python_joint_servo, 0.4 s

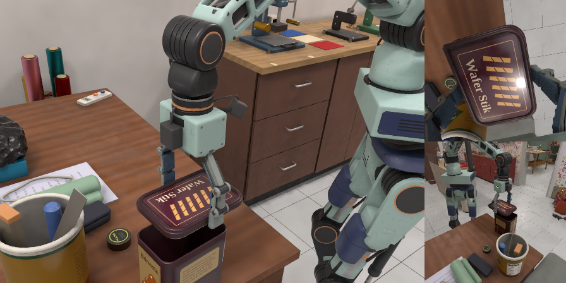R joints -39 57 18 62 -17 64 6, 456 477 976, -1 -1 -100, -77 64 0, 120. Torso joints 438. Camera 351 1016 1409, 12 -86 -49, -99 -16 5
arm.servo_j([-0.680, 0.989, 0.319, 1.086, -0.295, 1.116, 0.112])
arm.gripper.move(0.120)
torso.move(0.438)

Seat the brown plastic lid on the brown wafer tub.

arm.servo_j([-0.713, 1.083, 0.312, 0.959, -0.303, 1.139, 0.108])
arm.gripper.move(0.111)
